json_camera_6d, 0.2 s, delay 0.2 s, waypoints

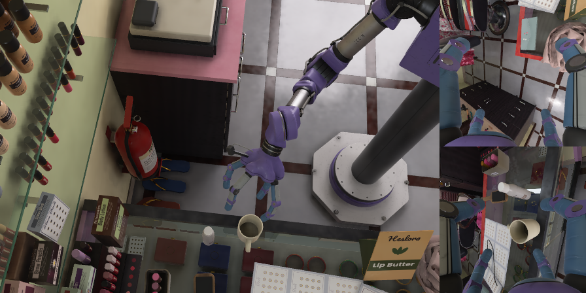R 79 163 1406, -37 83 42, 63 -11 77, 140, tips 0 -80 179, 80 0 179, 0 80 179, -80 0 179. L 847 266 1068, -15 83 54, -71 -47 52, 195, tips 0 110 179, 110 0 179, 0 -110 179, -110 0 179. Camera 1555, 2 -38 -92
{"right": {"position": [0.079, 0.163, 1.406], "rotation": [-0.682, -0.550, 0.483, 0.633, -0.111, 0.766], "gripper": 0.140, "thumb": [0.000, -0.080, 0.179], "index": [0.080, 0.000, 0.179], "middle": [0.000, 0.080, 0.179], "ring": [-0.080, 0.000, 0.179]}, "left": {"position": [0.847, 0.266, 1.068], "rotation": [-0.686, 0.303, -0.661, -0.711, -0.473, 0.521], "gripper": 0.195, "thumb": [0.000, 0.110, 0.179], "index": [0.110, 0.000, 0.179], "middle": [0.000, -0.110, 0.179], "ring": [-0.110, 0.000, 0.179]}}

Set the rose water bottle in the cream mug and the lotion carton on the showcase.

{"right": {"position": [0.103, 0.212, 1.441], "rotation": [-0.637, -0.611, 0.470, 0.754, -0.369, 0.543], "gripper": 0.140, "thumb": [0.000, -0.080, 0.179], "index": [0.079, 0.000, 0.179], "middle": [0.000, 0.079, 0.179], "ring": [-0.079, 0.000, 0.179]}, "left": {"position": [0.846, 0.266, 1.068], "rotation": [-0.686, 0.301, -0.663, -0.710, -0.475, 0.519], "gripper": 0.195, "thumb": [0.000, 0.110, 0.179], "index": [0.110, 0.000, 0.179], "middle": [0.000, -0.110, 0.179], "ring": [-0.110, 0.000, 0.179]}}
